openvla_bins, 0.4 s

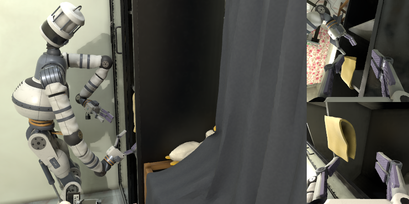R -121 196 1749, 69 -71 16, 65 70 30, 90. L -278 101 1911, 73 53 -43, 53 -4 84, 70. Camera 1406, -1 -95 -31

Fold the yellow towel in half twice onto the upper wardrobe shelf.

134 129 125 127 155 130 192 128 128 128 128 128 128 148
